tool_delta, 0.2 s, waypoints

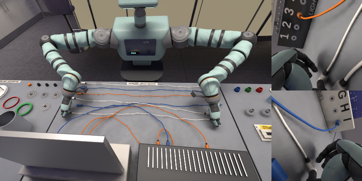R -424 623 398, -42 91 4, -10 0 -99, 10, tips 15 23 90, 14 56 92, 5 36 62. L 361 625 323, 42 91 -3, 8 0 100, 10, tips 14 -23 90, 15 -56 91, 5 -36 62. Base. Camera 634, -4 75 65, 100 6 0

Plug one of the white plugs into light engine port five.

R503500506500500500501t500499500i500500500m500501500 L502493504501500501501t500500500i500500500m500499500
